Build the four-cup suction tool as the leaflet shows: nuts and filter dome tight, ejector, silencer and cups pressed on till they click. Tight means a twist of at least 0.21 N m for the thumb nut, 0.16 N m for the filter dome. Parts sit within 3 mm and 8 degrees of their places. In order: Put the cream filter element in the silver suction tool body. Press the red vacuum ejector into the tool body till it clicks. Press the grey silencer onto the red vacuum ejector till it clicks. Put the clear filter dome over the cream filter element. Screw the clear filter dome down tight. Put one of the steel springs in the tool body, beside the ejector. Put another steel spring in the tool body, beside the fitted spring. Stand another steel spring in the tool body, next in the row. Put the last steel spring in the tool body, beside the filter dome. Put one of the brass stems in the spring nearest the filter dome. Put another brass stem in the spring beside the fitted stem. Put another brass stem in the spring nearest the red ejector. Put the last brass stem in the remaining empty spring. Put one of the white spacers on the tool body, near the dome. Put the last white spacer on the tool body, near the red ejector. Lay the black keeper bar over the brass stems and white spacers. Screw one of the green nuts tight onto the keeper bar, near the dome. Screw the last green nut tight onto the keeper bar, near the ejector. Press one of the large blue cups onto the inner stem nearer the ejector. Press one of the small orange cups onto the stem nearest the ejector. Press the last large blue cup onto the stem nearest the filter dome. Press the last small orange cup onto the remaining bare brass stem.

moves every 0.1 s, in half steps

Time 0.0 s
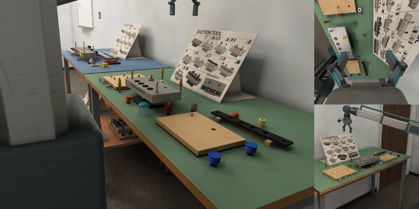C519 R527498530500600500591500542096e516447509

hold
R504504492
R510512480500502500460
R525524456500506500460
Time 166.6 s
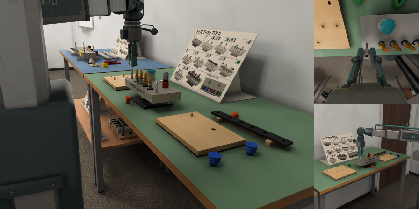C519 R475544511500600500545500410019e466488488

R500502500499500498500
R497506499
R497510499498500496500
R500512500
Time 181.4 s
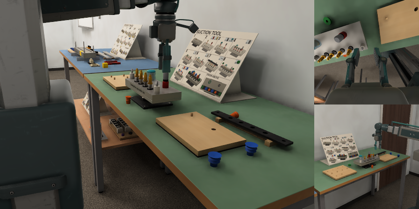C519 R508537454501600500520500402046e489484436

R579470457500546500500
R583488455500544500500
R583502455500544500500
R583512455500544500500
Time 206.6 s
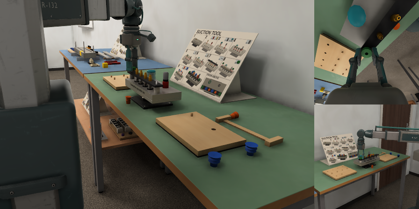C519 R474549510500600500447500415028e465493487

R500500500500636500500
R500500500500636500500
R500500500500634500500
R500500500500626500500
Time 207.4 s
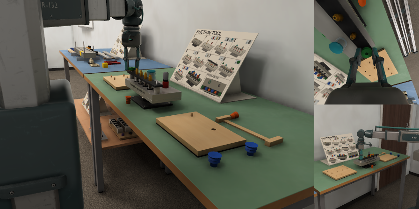C519 R474549510500600500400500510028e465493487

hold
R500500500500498500510
R500500500500486500509
R500500500500450500500
R500498500500408500500
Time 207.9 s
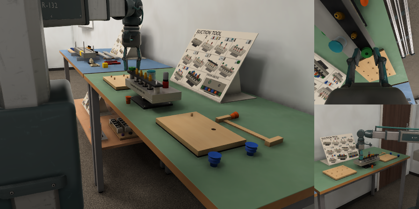C519 R474549510500600500400500500037e465493487

R500500500500380500500
R500500500500370500500
R500500500500368500500
R500500500500366500500
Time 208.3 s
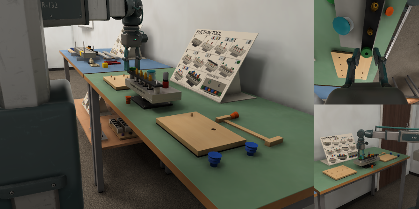C519 R474549510500600500427500432037e465493487

R500500500500366500500
R500500500500366500500
R500500500500366500500
R500500500500366500500
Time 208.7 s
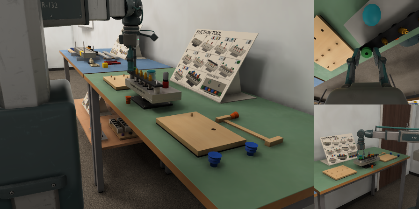C519 R474549510500600500500500400037e465493487

R500500500500366500500
R500500500500366500500
R500500500500366500500
R500500500500366500500
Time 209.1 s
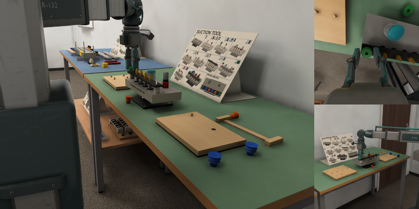C519 R474549510500600500565500424037e465493487

R500500500500366500500
R500500500500366500500
R500500500500366500500
R500500500499366498500
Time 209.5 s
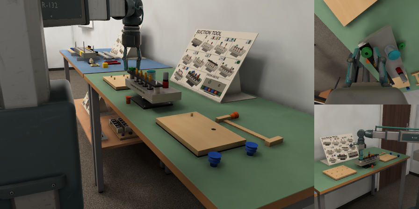C519 R474549510500600500600500505037e465493487

R500500500499366498500
R500500500500366500500
R500500500500366500500
R500500500500366500500
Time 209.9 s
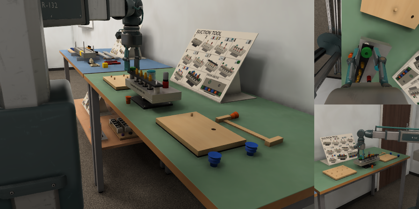C519 R474549510500600500565500576037e465493487

R500500500500366500500
R500500500500366500500
R500500500500366500500
R500500500500366500480
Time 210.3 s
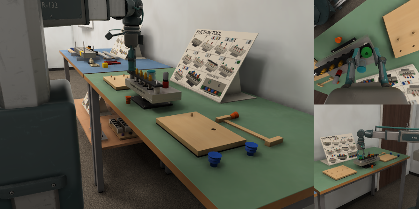C519 R474549510500600500489500599037e465493487

R500500500500366500500
R500500500500382500500
R500500500500458500500
R500500500500544500500
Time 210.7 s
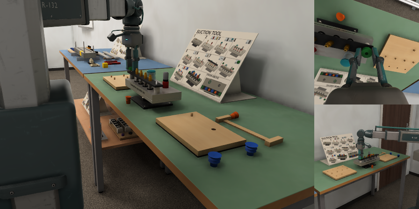C519 R474549510500600500431500572028e465493487

R500500500500604500500
R500500500500628500500
R500500500500634500500
R500500500500634500500
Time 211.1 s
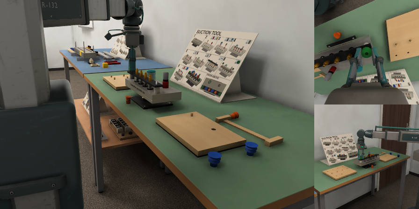C519 R474549510500600500492500600027e465493487

R500500500500634500500
R500500500500634500500
R500500500500636500500
R500500500500636500500
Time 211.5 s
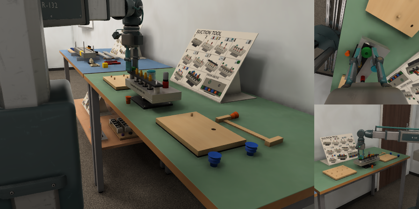C519 R474549510500600500567500574027e465493487

R500500500500636500500
R500500500500634500500
R500500500500634500500
R500500500500634500500
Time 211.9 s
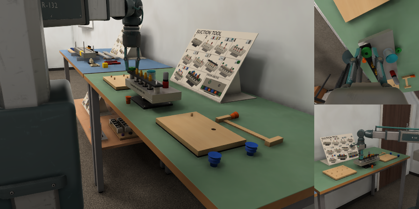C519 R474549510500600500600500502027e465493487

R500500500500634500500
R500500500500634500500
R500500500500636500500
R500500500500636500500
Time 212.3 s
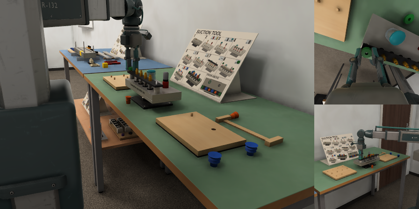C519 R474549510500600500570500428027e465493487

R500500500500636500500
R500500500500634500500
R500500500500634500500
R500500500500634500500
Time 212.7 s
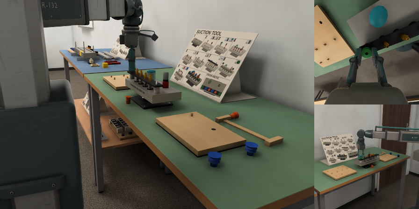C519 R474549510500600500495500400027e465493487

R500500500500636500500
R500500500500636500500
R500500500500634500500
R500500500500634500500
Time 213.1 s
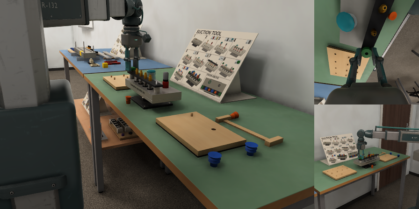C519 R474549510500600500424500435027e465493487

R500500500500634500500
R500500500500628500500
R500500500500590500500
R500500500500546500500
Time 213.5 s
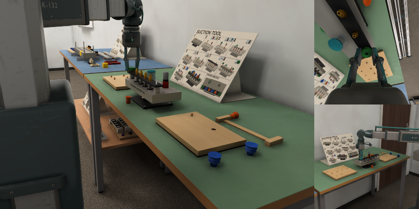C519 R474549510500600500400500503027e465493487

hold
hold
hold
R500500500500498500510
R500500500500486500500
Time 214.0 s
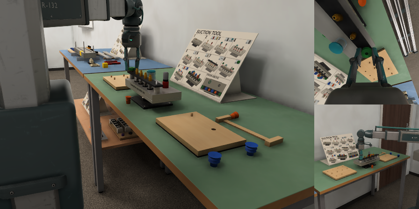C519 R474549510500600500400500510027e465493487

R500500500500450500500
R500500500500408500500
R500500500500380500500
R500500500500370500500
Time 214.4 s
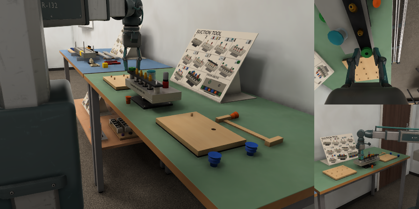C519 R474549510500600500406500466037e465493487

R500500500500366500500
R500500500500366500500
R500500500500366500500
R500500500500366500500
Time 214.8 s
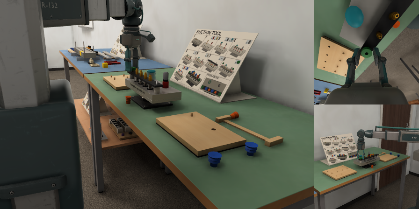C519 R474549510500600500460500408037e465493487

R500500500500366500500
R500500500500366500500
R500500500500366500500
R500500500500366500500
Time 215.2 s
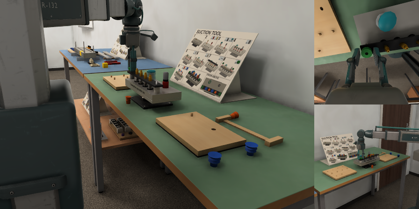C519 R474549510500600500539500408037e465493487

R500500500500366500500
R500500500500366500500
R500500500500366500500
R500500500500366500500
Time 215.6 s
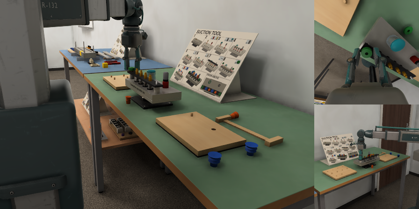C519 R474549510500600500594500466037e465493487

R500500500500366500500
R500500500499366498500
R500500500499366498500
R500500500500366500500
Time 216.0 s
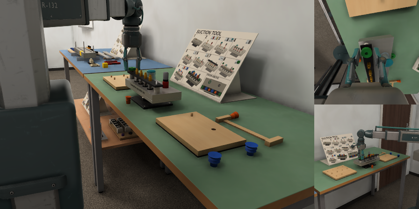C519 R474549510500600500589500545037e465493487

R500500500500366500500
R500500500500366500500
R500500500500366500500
R500500500500366500500
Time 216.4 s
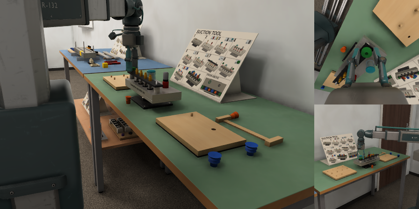C519 R474549510500600500529500596037e465493487

R500500500500366500500
R500500500500366500480
R500500500500368500500
R500500500500382500500
